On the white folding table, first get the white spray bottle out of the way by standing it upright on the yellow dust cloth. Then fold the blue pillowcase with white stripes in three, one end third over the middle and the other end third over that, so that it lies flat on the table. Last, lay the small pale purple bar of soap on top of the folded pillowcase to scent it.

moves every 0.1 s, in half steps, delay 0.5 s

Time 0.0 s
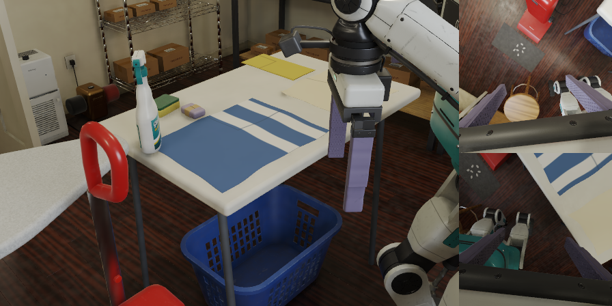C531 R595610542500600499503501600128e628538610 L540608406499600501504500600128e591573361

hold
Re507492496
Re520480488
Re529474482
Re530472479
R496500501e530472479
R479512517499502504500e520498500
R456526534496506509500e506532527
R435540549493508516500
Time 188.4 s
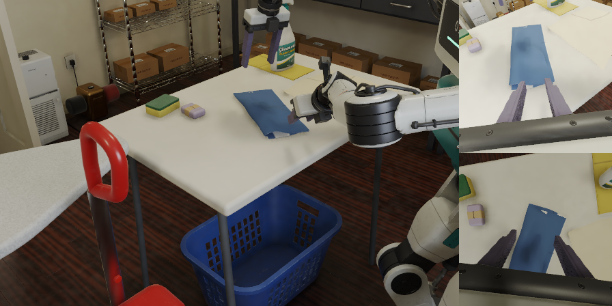C531 R520643617483597518589507545081e599545604 L545659553479563575596501526040e556596432

L509464445495492497500
L510452420493488497500
L509450408491486496500
L510452402491486496500
L509458398491486494500
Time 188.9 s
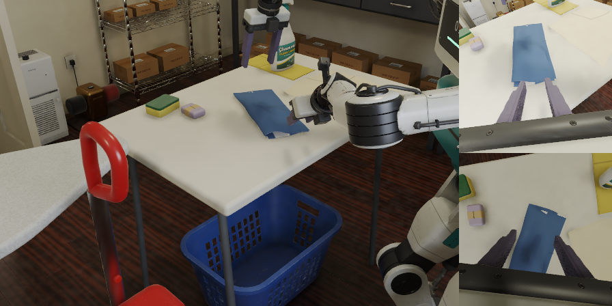C531 R519643617483597518589507545081e599545604 L544658551479563575596500526040e556594427

L504466395489484494500
L500474392489482494500
L501478389489482494500
L502478385489482494500
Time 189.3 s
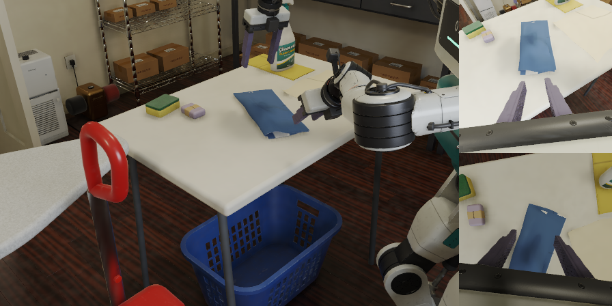C531 R520643617483597518589507545081e599545604 L546649536475567570594500534040e556588416

L504480385486482493500
L505482387486482493500
L504484401489484494500
L502488424493488495500
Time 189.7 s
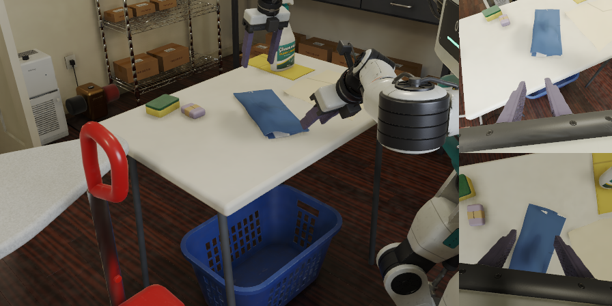C531 R519643617483597518589507545081e599545604 L547641510469573561589499546040e562578394

L499494457495494497500
L499498486
hold
hold
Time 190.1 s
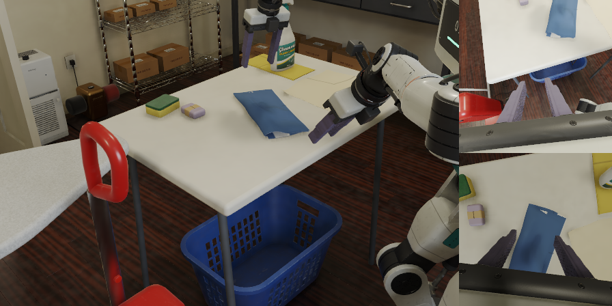C531 R520643617483597518589507545081e599545604 L548637489465579551582500557040e571573380

hold
R503498503
R506494511502502502500
R510490520
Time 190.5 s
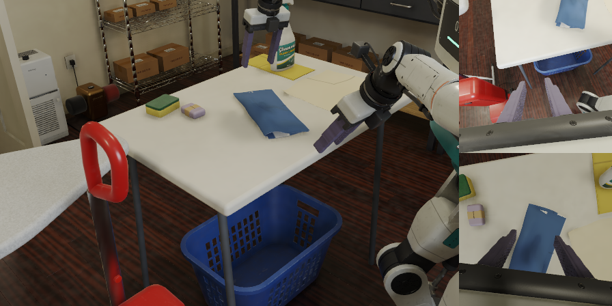C531 R519643617483597518589507545081e599545604 L548635479464581546579500561040e577572373

R517484531502504502500
R525482542502504502500e535502521
R530480547505506503500e545506527
R535480552505506503500e549510528
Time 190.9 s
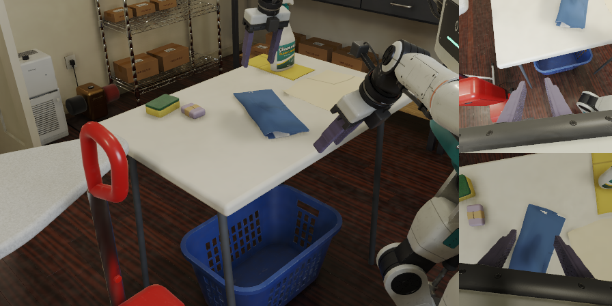C531 R520642618483597519589507544081e600545604 L548635479464581546579500561040e577572373

R542482554503506503500e555510527
R546486554503506503500e557516529
R547490549502506502500e560526530
R546500541502504502500e558536531
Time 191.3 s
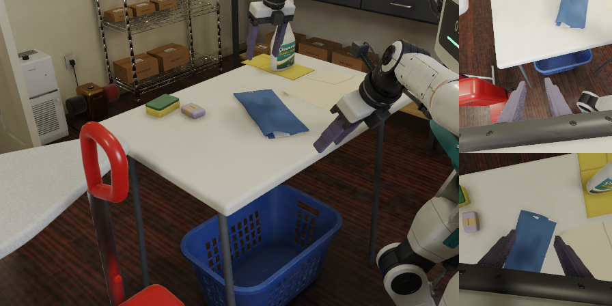C531 R524639625482596521590508542081e605545607 L548635479464581546579500561040e577572373

R542508532501502504500e557544529
R536514523e552552526
R527520511498500502500e542562524
R514526497499496504500e535568521
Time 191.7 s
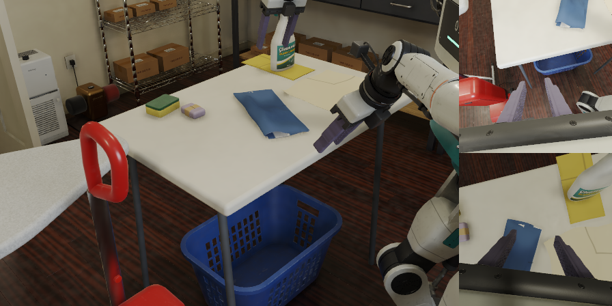C531 R533635637480595524592510538081e617547613 L548635479464581546579500561040e577572373

R501526485499492504500e526572517
R488524472499490506500e509572512
R474520463499488506500e498574509
R461514453500486508500
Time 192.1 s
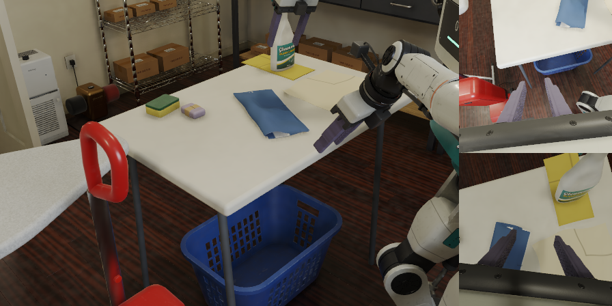C531 R542637643477594524592512537081e629557620 L549635479464581546579500561040e577572373

R452506445502484510500e476574501
R442494439504484511500e467566497
R435484434505482513500e458554493
R435476434507482513500e453546490
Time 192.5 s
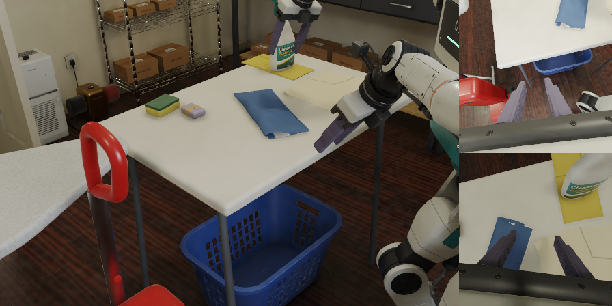C531 R541643638472593521589517543081e635573624 L548635479464581546579500561040e577572373

R437466434507482515500e452536488
R439460435507484515500e454528487
R446460440509486512500e452520486
R452458447509486512500
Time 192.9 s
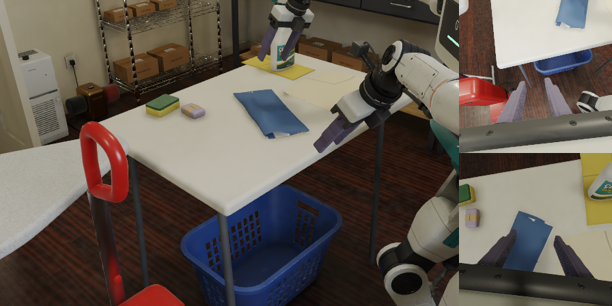C531 R528642624461590519580523555081e628591623 L549635479464581546579500561040e577572373

R459460453507488513500
R469466460506490511500
R477472468506494507500
R483480479503496505500
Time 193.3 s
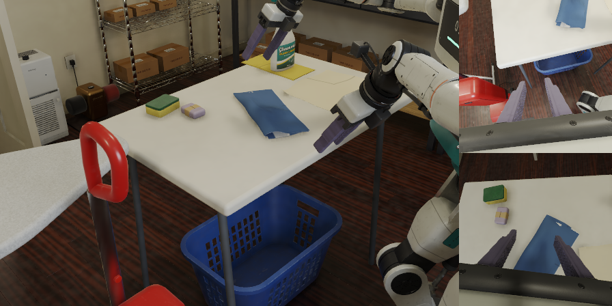C531 R515634610450585519570527566081e617598620 L548635479464581546579500561040e577572373

R490488490
R497496497500498502500
hold
R500500500
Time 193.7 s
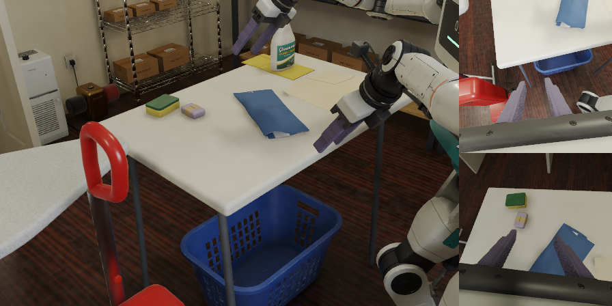C531 R508626601443580519563528572081e610600617 L548635479464581546579500561040e577572373

hold
R496504501
R480520500506504499500
R459538498511506496504
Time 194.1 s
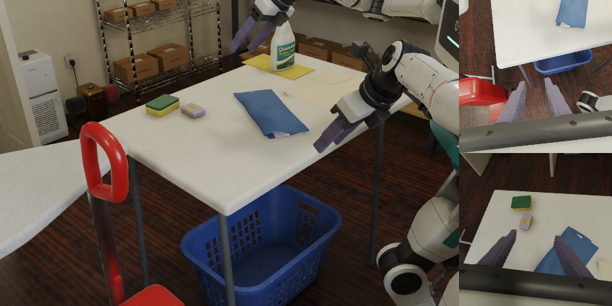C531 R506625600441578519562529573081e609600617 L548635479464581546579500561040e577572373

R439552492515508493500
R429560493517510494500
R425566493519510494500
R421570494519510494500
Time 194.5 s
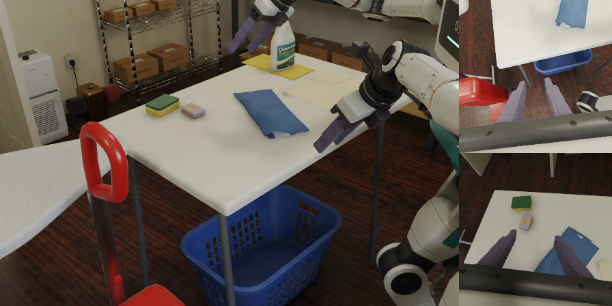C531 R505627600441578521563527573081e607602616 L549635479464581546579500561040e577572373

R423570494519510494500
R429566493517510494500e435494432
R440554494516508497500e443478443
R453536500512506499500e455478452
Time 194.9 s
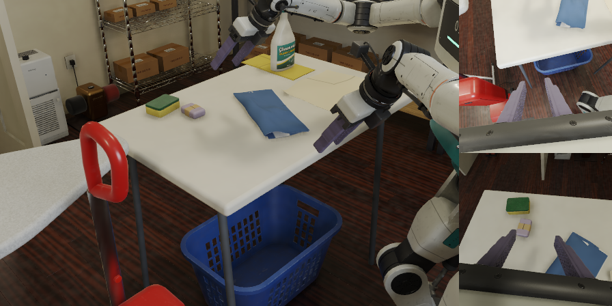C531 R490639599448578534569515571085e591608605 L548635479464581546579500561040e577572373

R476520501506504501503e476488472
R492506500
hold
hold
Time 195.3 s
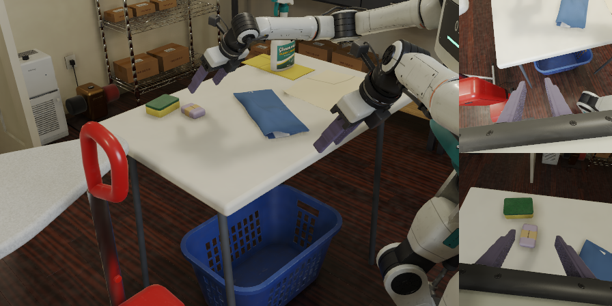C531 R475653597455575547574502567085e576607590 L548635479464581546579500561040e577572373

R500500500500498500496
hold
hold
R498506502500500500505
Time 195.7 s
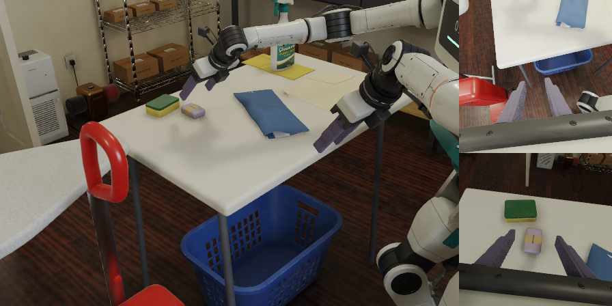C531 R472656597456574550575500566088e573605586 L548635479464581546579500561040e577572373

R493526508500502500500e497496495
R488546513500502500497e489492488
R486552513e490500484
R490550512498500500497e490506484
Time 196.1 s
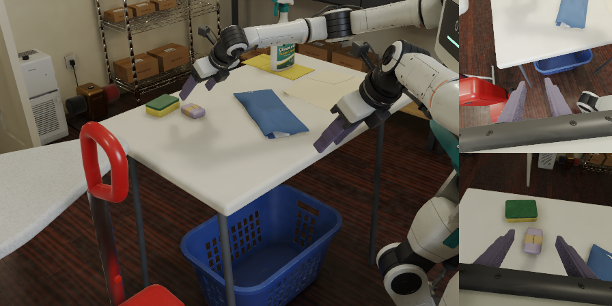C531 R472656597455574550575500566083e573605586 L548635479464581546579500561040e577572373

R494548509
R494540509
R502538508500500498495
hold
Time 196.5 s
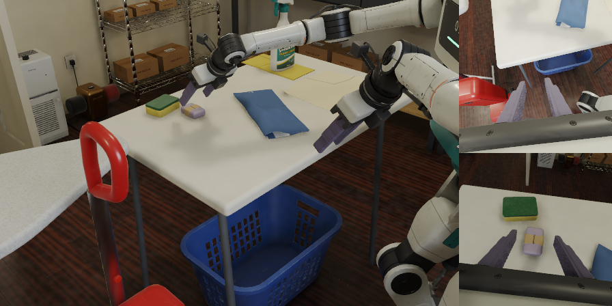C531 R470663599456574551576500566080e572605585 L548635479464581546579500561040e577572373

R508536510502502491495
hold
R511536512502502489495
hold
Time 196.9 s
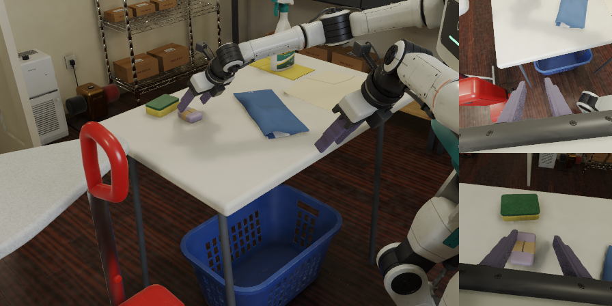C531 R467668600453573549575504566071e571606582 L549635478464581546579500561040e577572373

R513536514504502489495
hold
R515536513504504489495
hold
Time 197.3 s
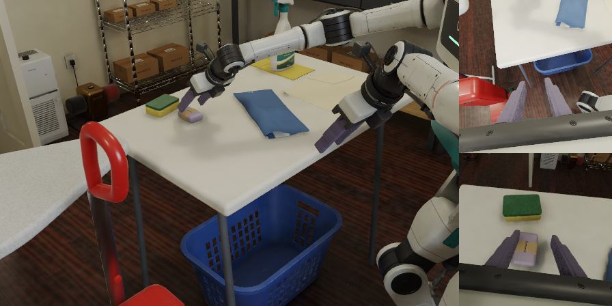C531 R467668600452573549575505566062e571606582 L549635478464581546579500561040e577572373

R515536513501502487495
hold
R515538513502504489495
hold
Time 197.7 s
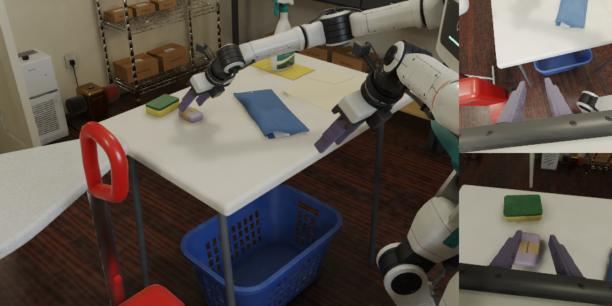C531 R467668600451572549575505566053e571606582 L549635478464581546579500561040e577572373

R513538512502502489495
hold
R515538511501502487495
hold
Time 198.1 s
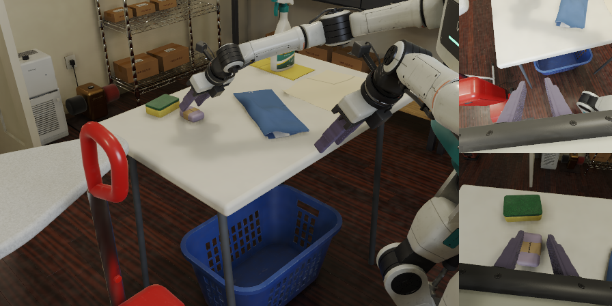C531 R467668600452573549575505566045e571606582 L549635478464581546579500561040e577572373

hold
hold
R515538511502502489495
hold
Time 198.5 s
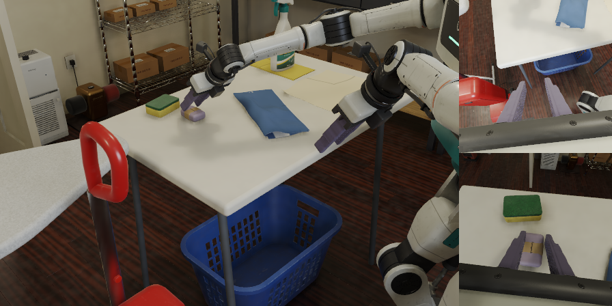C531 R466668600451572549575505566040e571606582 L549635478464581546579500561040e577572373

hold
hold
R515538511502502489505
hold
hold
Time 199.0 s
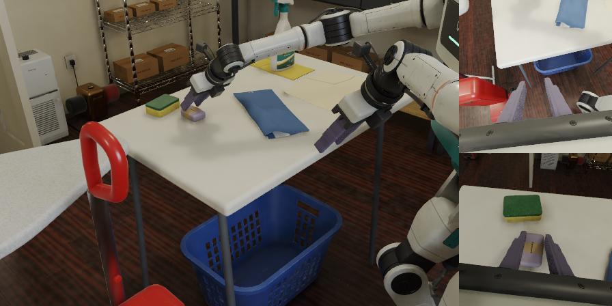C531 R467668600451572549575505566039e571606582 L549635478464581546579500561040e577572373

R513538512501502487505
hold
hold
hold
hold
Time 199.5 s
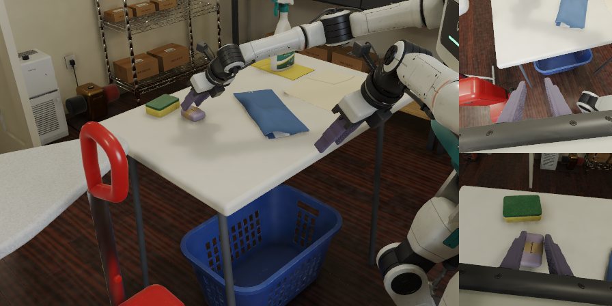C531 R467668600451572549575505566039e571606582 L549635478464581546579500561040e577572373

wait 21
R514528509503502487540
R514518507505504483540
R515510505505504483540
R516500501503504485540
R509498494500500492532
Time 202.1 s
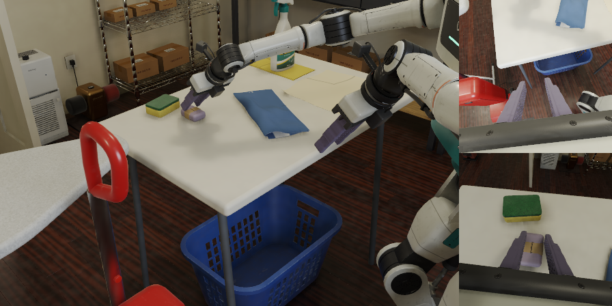C531 R467668600452573549575505566038e571606582 L549635478464581546579500561040e577572373

hold
R502500500
hold
hold
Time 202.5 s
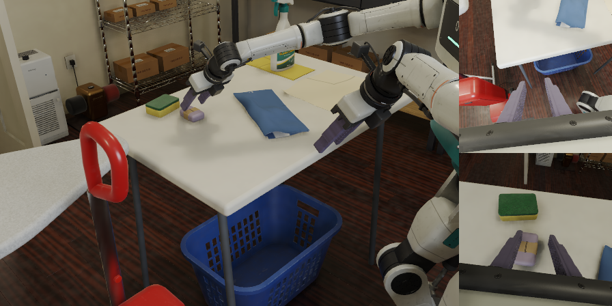C531 R469667601458575552576499565067e570605580 L549635478464581546579500561040e577572373

hold
hold
R497490497499500504500
R494480491498498509500
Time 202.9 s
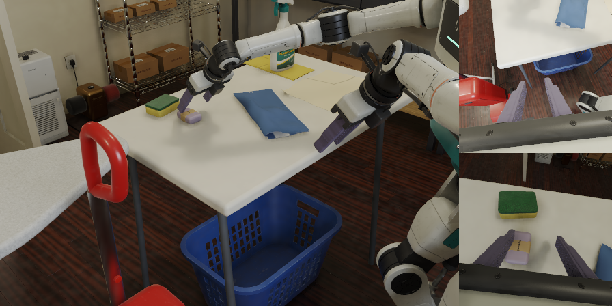C531 R469667600460576552576497565088e569604580 L548635479464581546579500561040e577572373

R492482481499498506500
R489490470
R488498464
R492500471
R497502484
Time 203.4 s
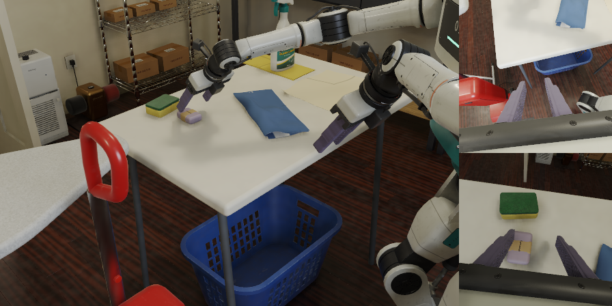C531 R469665599457575551576500565088e570604582 L548635479464581546579500561040e577572373

hold
hold
hold
R498518500500502500496
